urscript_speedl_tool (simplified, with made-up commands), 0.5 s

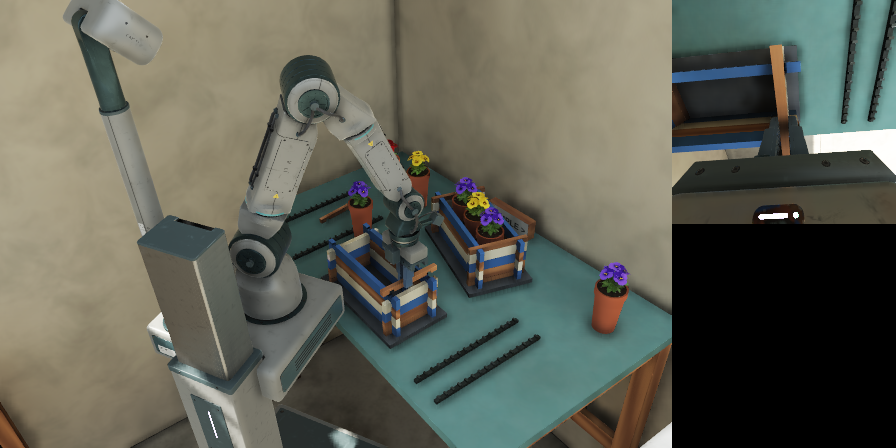R 77 975 1104, -1 100 0, 53 1 -85, 11. Base. Camera 1913, -5 59 81, 100 9 0

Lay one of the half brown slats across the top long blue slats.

speedl(in_tool([0.006, 0.002, 0.034, 0.00, 0.00, -0.02]), a=5)
rq_move(241)
set_base([0.000, 0.000, 0.000])
